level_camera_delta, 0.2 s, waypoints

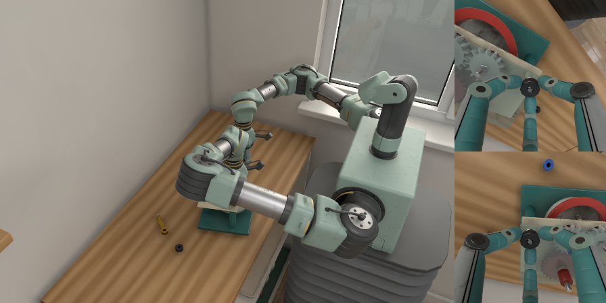R 52 1004 1145, 0 100 0, -59 0 -81, 26, tips 0 -21 146, 19 11 146, -18 11 147. L 19 1004 958, 0 100 0, 76 0 -65, 26, tips 0 21 147, 18 -11 147, -19 -11 147. Base. Camera 2039, 0 64 77, 100 0 0

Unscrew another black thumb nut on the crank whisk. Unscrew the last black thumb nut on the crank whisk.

R499500500500542500492t500504500i496498500m505497499 L501499500500541500495t500498500i500501500m504502500 B501501499
